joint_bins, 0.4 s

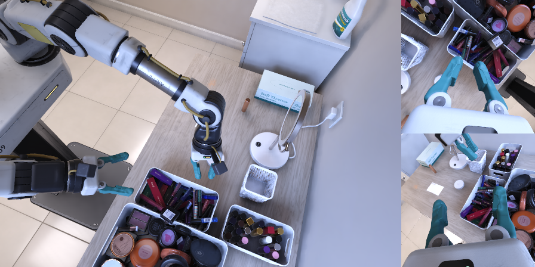R joints 55 34 62 136 152 26 -17, 485 -57 1092, 72 52 -46, 59 -81 0, 72. L joints -12 63 -12 49 -142 -60 -77, 652 35 1036, 18 -39 -90, -92 -38 -2, 17. Torso joints 749. Camera 675 -181 1640, -11 47 -88, 93 36 7

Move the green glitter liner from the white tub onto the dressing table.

123 130 122 128 128 131 126 255 128 129 129 130 128 131 127 62 98
